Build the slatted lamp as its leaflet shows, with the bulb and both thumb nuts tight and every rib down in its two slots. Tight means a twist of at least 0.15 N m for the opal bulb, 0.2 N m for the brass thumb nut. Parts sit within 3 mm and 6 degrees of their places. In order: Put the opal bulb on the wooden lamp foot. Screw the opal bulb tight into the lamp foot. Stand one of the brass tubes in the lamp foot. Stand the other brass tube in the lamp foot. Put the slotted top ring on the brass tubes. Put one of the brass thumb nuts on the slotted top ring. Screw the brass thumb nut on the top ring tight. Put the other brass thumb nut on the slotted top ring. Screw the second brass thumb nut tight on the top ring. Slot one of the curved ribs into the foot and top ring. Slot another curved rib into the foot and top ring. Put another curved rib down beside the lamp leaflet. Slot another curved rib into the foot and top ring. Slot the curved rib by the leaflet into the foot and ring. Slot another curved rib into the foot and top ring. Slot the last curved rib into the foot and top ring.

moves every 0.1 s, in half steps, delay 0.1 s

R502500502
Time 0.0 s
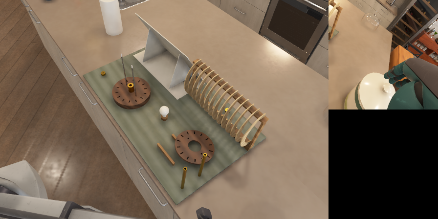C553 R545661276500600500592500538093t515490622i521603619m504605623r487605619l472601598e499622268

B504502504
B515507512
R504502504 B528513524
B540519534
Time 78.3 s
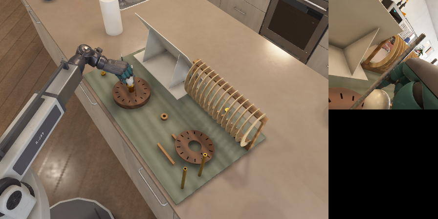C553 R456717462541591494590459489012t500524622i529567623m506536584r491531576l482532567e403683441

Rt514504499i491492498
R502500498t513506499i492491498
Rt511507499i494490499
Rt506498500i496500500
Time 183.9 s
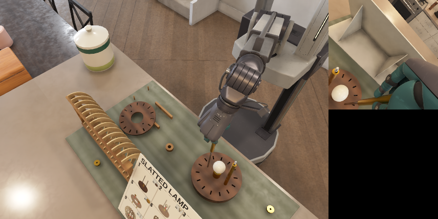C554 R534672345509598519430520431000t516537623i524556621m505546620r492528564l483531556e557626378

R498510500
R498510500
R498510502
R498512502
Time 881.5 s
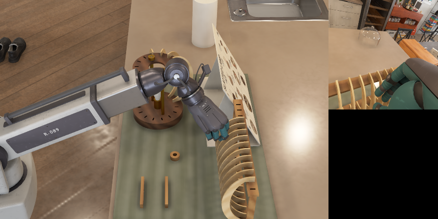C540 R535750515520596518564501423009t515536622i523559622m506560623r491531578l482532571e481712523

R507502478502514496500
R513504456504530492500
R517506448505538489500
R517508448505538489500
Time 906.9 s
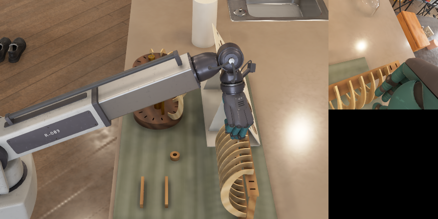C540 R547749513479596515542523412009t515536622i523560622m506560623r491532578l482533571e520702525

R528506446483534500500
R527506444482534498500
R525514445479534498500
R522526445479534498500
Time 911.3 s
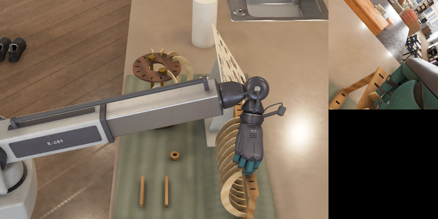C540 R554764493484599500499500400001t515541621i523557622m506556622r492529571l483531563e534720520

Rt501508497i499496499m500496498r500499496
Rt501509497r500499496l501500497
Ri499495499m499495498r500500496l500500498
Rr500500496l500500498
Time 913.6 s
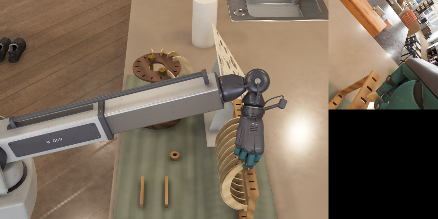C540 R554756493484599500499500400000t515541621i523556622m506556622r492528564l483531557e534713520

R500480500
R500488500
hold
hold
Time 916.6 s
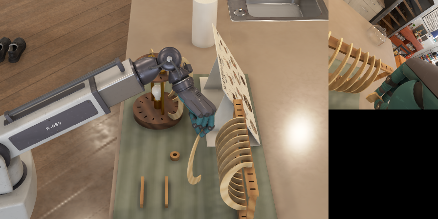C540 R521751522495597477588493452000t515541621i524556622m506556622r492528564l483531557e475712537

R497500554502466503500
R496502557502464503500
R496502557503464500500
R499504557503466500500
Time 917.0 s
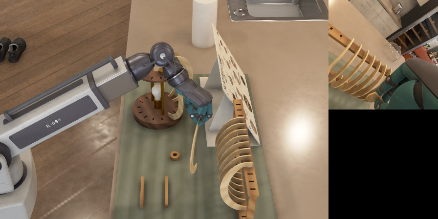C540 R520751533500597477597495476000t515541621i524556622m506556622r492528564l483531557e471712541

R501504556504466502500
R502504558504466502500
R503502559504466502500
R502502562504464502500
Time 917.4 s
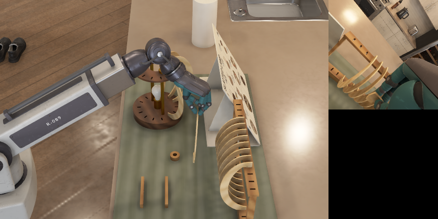C540 R521752548504598479600497504000t515541621i524556622m506556622r492528564l483531557e469712545

R502504562503464500500
R502504562503466500500
R504502564503466500500
R504502564504464502500m499494497
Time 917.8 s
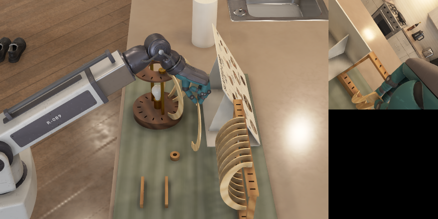C540 R521752560508598481596497526000t515541621i524556622m506556622r492528564l483531557e469712550

R502502562504464502500
R502502562504466502500
R501502560503466500500
R501502560503464500500
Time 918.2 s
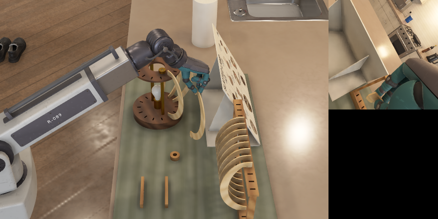C540 R521752573512598485587497550000t515541621i524556622m506556622r492528564l483531557e472712554

R501500560503464500500
R502498562504466499500
R501500560503466500500
R500502559503464500500
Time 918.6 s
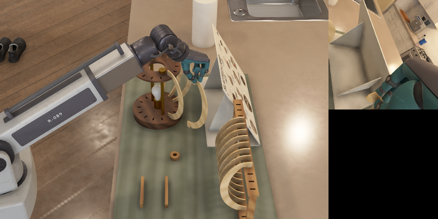C540 R521752587515598490571496570000t515541621i524556622m506556622r492528564l483531557e475712560

R498502556503464500500
R495500555503466500500
R492500555501466502500
R494498551501466502500
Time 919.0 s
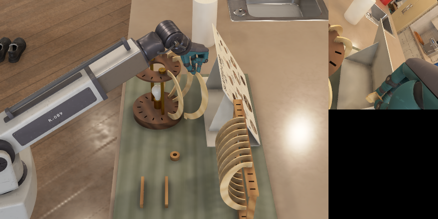C540 R520752601517598495549496587000t515541621i524556622m506556622r492528564l483531557e479712565

R498498531503478500500
R500500510
hold
Rt501510496m500495498
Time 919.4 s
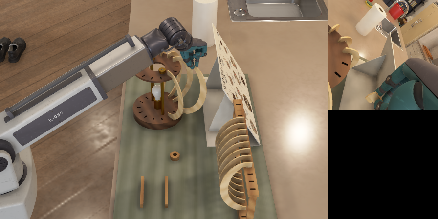C540 R519752604517598497543495590000t515543620i524556622m506553621r492528564l483531557e481712567

Rt502508497i499496499m500498500
Ri499496499m500497499
R503500498t501506498
R502500499t500496503i500498500m501501502r499503514l499502514
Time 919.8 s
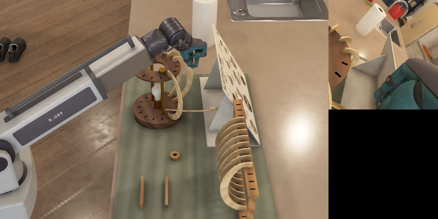C540 R519752604517598497543495590000t515545619i523554621m506553621r492528564l483531557e481712567

Rt500498503m500499502
Rt500499502m500498501
Rt500503499i499497499m500499499r500501502
Rt501509496i499494498m500496497r500499496l501500498
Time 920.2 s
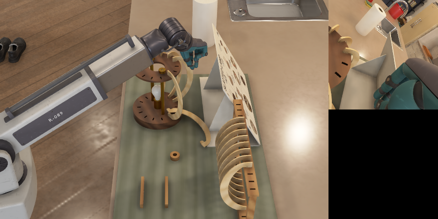C540 R519752604517598497543495590000t515543622i524553621m506553623r491531578l482532570e481712567

Rt501512495i498493498m500494497l502499496
Ri499495498m500496498r500499497l502500497
Rt500501499i500506501m499494496l501500499
Rt500482504i500525504m498488487
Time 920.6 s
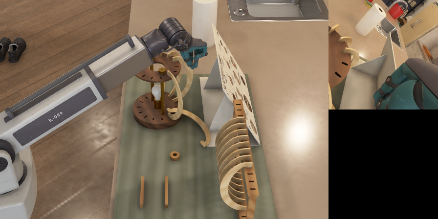C540 R519752604517598497543495590000t515544621i524552620m506552622r491530575l483532566e481712567

Rt498462504i495542501m499485476r500500501l500500502
Rt498456501i494542497m500488472r500501503
Rt501466498i493527495m501495477l500501502
Rt501477496i495514496l500501502
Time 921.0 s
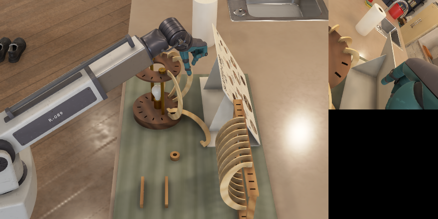C540 R519752604517598497543495590050t514502625i518598621m506536593r491531577l483532568e481712567

Rl499501502
hold
R502502496t500500499i500497501l500500502
R503508493t500505500i500493502
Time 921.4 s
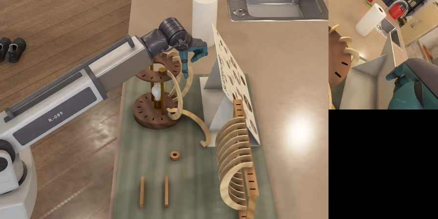C540 R519753604517598497543495590064t515491622i515603619m506536587r491531578l482533570e481712567

R504518488t500509500i500490503
R507532478498498501500t500510500i500490502
R508546470497498502500t500511500i500491502
R511556463495498503500t500511500i500491501
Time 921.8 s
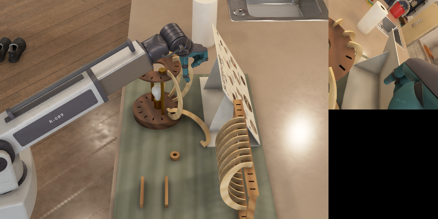C540 R520761599516599496542497591044t515504622i516590622m506536587r491531578l482532570e482717564

R511562460t500511500i500493501
R514566461497500502500t500509500i499492501
R514566461495500503500t500507500i499491500
R512564462495498503500t500505500i500489500
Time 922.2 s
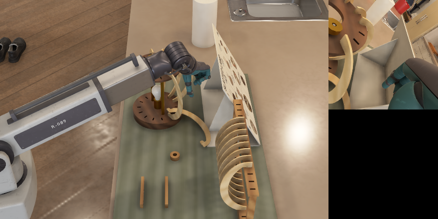C540 R522774591514599493542500591028t515514622i515579623m506536587r491531578l482532570e484728558

R512564462497498502500t500505500i500490500
R512564465498498504500t500505500i500495500
R513566466498500504500t500506500i500496500
R514572471495500503500t500507500i500497500
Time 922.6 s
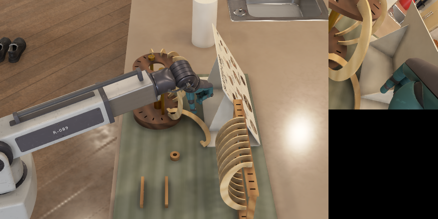C540 R524786584512599492541502591019t515520622i515572623m506536587r491531578l482532570e487739553

R513572476t500500499i500499500
R514572478497500502500t500502499i500492499m500500498r500499498l500500499
R512570482500500503500t500501500i500499500m500500499r500500499l500500501
R511568487t500501500i500499500l500500501
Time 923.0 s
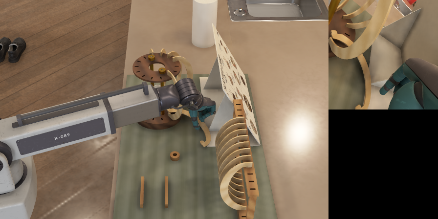C540 R527802580510599490541505591013t515523621i515566623m506536586r491531578l482532570e490751550

R510560493t500505499i500497499m500500499r500500499l501500500
R509548499t500501500i500501500m500500501r499500500l500500501
R507538503498500501500i500501500r500500499
R506526505t500504500i500497500m500499499r500499498l500500499
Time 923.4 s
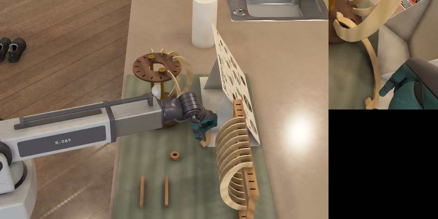C540 R528812579510599490540505591012t515525621i515567623m506536587r491531578l482532570e492760550

R503516505t501509498i501491498m501498496r501499496l502499496
Rt500499500i500502500m500500499r500500499l501500499
Rt500498501m500501502r500501501l500501502
Rl500501502
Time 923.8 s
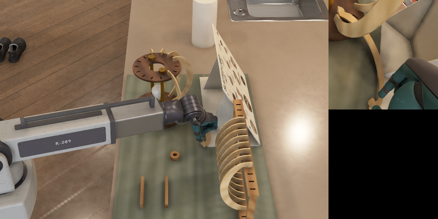C540 R528815580510599489540506591008t515527621i516566622m506536585r492531577l482532569e492762551

Rr500500501l500501502
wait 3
R500504497500498500500
R499508498
R500510500
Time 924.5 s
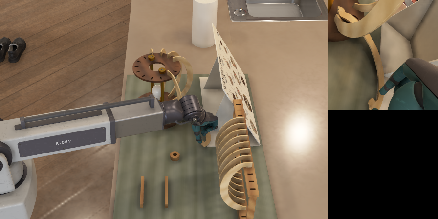C540 R528815580510599489540506592011t515526622i515568623m506536587r492531578l482532570e492762550

R500510500
R502512499
R502512499
R502512499
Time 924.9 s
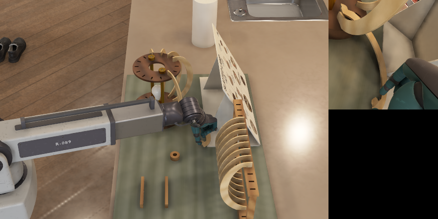C540 R528817580510599489540506592011t515526622i515568623m506536587r492531578l482532570e492764551

R502510499
R502508499
R502506499
hold
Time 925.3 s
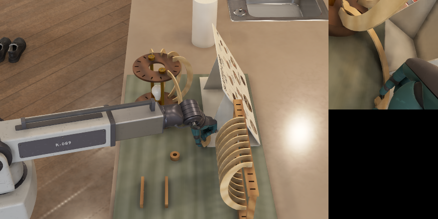C540 R528819580510599490540506592011t515526622i515568623m506536587r492531578l482532570e492766551

hold
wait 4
R502502499t500502500
Rt500504499
Rt500508498i500496499m500499497r500499497l501499498
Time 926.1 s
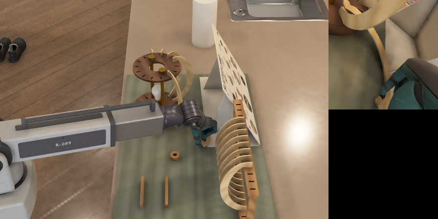C540 R528820580510599490540506592009t515528622i515568623m506536587r492531578l482532570e492766551

Rt500503500i499500500m500500499r499500500l500500501
Rt500503501i500500501m500500501
Ri500502501m500500501r500500501
Rt500503500i500498500
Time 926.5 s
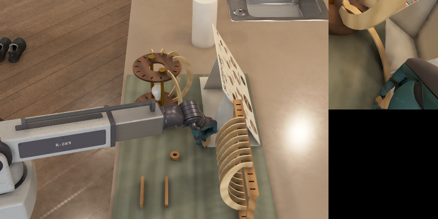C540 R528820580510599490540506592005t515532622i515568623m506536587r491531578l481532571e492766551

Rt500505500i501495500l501500500
Rt499500500i501495500
Rt500499500i501495499
Rt500502499i500498500
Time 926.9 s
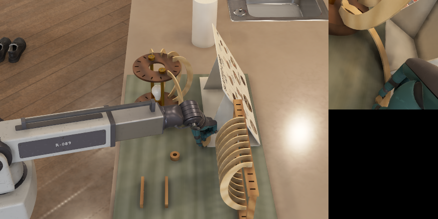C540 R528820580510599490540506592002t515533622i516563622m506536587r491531578l482532570e492766551

Rt501508497i500495499m500499498r500500497l501500498
Ri500497499m500498496r500499496l501499496
Ri500496499m500498496r500499496
Rm500498496r500499496l501499496
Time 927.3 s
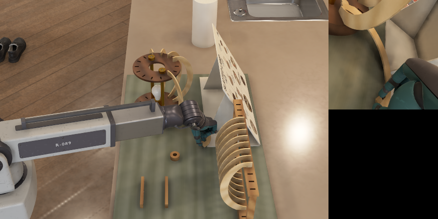C540 R528820580510599489540506592000t516535621i516563622m506534583r492530575l482531567e492766551

Rt500505499m500499496r500499496l501500497
Rm500499496r500499496l501500497
Rr500499496l501500497
Rm500500497r500500496
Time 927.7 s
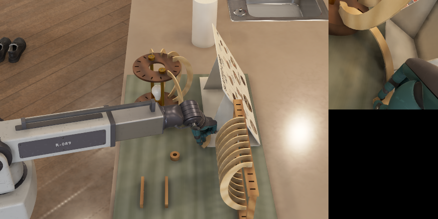C540 R528820580510599490540506592000t516539621i516559621m506533578r492529570l483531562e492766551

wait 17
Rt500499500l501500502
Rt499494501i499504501m500501503r500501503l500500502
Rt499489501i499508501m500501506l500500505
Rt499488501i499509501m500501506r499501503l499501508
